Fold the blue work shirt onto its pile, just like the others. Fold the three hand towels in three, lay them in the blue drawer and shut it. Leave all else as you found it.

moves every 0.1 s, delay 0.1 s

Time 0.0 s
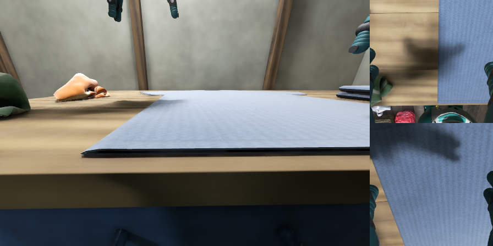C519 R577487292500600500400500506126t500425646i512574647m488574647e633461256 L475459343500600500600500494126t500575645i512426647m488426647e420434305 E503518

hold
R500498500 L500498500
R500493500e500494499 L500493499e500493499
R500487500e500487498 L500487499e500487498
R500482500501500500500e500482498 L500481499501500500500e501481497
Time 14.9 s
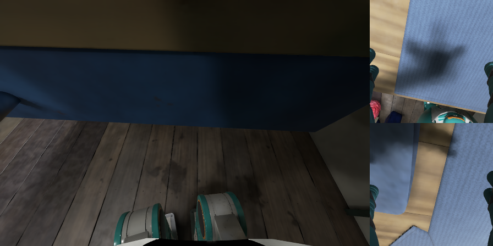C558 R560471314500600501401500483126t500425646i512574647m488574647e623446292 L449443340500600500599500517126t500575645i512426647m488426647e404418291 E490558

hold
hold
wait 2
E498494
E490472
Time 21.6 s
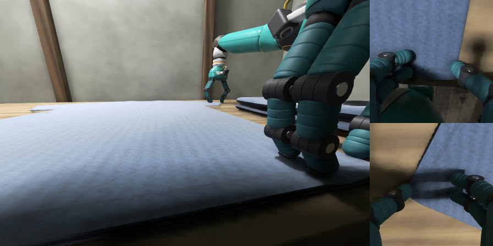C515 R538511401497600500402497480044t500469645i512530646m488530646e568465333 L531511273497600499598503520045t500531645i512469647m488469647e459435279 E475515

Lt500501500
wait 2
R500503500t500503500i500497500m500497500 L499502500t500496500i500503500m500503500
R498503500t500513497i500490498m500490498 L498502499t500487497i500510498m500510498
R497503499t500524492i500482495m500482495 L497502499t500476492i500518495m500518495
R497503499t500531487i500475492m500475492 L497502500t500469487i500525492m500526492
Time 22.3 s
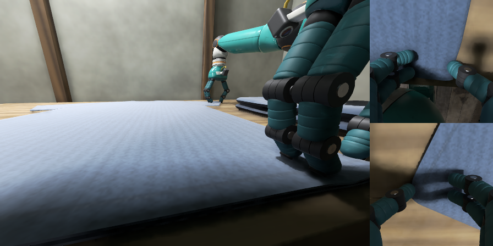C515 R537511401497600500402497480033t500475644i512525646m488525646e568465333 L530511272497600499598503520033t500524644i512474646m488474646e459435279 E475515

R498502500t500525489i500478493m500478493 L497501500t500475488i500523492m500523492
R498500500t500513496i500486496m500486496 L497501500t500487495i500514496m500514496
R497500500t500505501i500493499m500492499 L497502499t500495500i500508499m500507499
R497502499t500501502i500496500m500496500 L497502499t500499502i500504500m500504500
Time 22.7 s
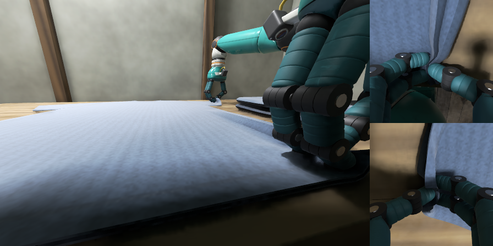C515 R536512400496600500402496480000t500496637i512509642m488509642e568465333 L529511272497600499598503520000t500505637i512490642m488491642e458435279 E475515

R497503499t500501502i500496500m500495500 L497502499t500495500i500507499m500506499
R497504500t500500502i500497500m500497500 L497503499t500496500i500506499m500505499
R496504500t500505499i500493498m500493498 L496503500t500489496i500512496m500511496
R496503499t500506498 L496502500i500511496
